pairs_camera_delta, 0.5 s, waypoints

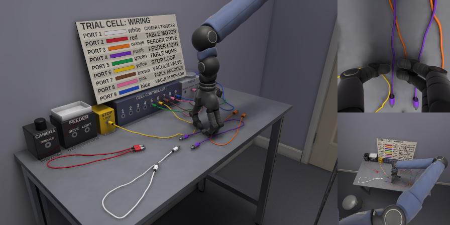R 141 73 1059, -1 91 42, 59 34 -73, 13, tips 0 -19 158, 15 17 160, -15 17 159. Camera 505, 0 -91 -41

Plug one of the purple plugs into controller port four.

position x=+0 y=+0 z=+1 rotation rx=+0.0 ry=+0.0 rz=+0.1 grip=-9 thumb thumb_x=+0 thumb_y=+5 thumb_z=+1 index index_x=+0 index_y=-4 index_z=+1 middle middle_x=+0 middle_y=-4 middle_z=+1
